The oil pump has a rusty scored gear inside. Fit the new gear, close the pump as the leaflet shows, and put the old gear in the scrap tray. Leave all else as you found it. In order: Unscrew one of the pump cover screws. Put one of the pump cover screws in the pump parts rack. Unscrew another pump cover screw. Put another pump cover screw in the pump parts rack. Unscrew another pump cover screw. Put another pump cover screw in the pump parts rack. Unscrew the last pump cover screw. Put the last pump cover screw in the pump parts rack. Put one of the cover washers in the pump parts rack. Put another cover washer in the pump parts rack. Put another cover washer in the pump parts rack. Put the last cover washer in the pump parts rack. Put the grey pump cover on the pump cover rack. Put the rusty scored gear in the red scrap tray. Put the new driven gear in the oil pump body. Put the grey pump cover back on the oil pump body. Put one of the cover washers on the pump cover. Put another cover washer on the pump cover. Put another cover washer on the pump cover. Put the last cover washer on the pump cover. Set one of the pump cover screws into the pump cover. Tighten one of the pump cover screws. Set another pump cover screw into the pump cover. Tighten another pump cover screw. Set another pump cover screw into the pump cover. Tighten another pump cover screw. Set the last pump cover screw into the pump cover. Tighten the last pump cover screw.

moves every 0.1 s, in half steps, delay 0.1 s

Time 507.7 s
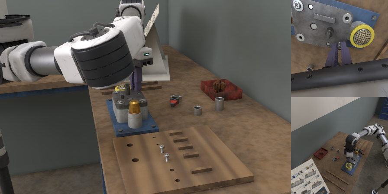C521 R489580470500600500443500582010e481533381

R498500499500608500500
R498500499500608500500
R498500499500610500500e484454500
R500500500500610500500e483452501
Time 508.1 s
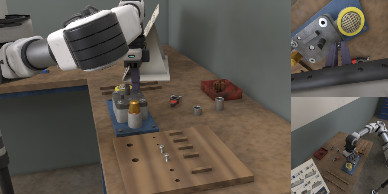C521 R489580470500600500518500598010e479525381

R500500500500610500500e483454501
R500500500500610500500e491476502
R500498500500608500500e498492499
R500498500500608500500e502504499
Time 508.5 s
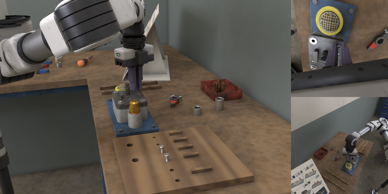C521 R489580470500600500583500555010e476517381

R500498500500610500500e502502501
R500500500500610500500e498494501
R500500500500610500500e500500500
R500500500500610500500e498492501
